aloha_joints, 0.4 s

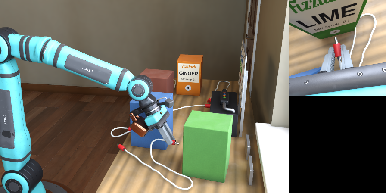R joints 13 -3 113 -8 40 -165, 697 -172 100, 47 -21 -86, -39 -92 0, 16. Base. Camera 582 -1279 717, 2 93 -37, 100 -3 -2
[0.233, -0.057, 1.973, -0.144, 0.692, -2.884, 0.14, 0.000, 0.000, 0.000]

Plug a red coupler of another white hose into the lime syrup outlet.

[0.238, -0.016, 2.021, -0.137, 0.592, -2.913, 0.00, 0.000, 0.000, 0.000]
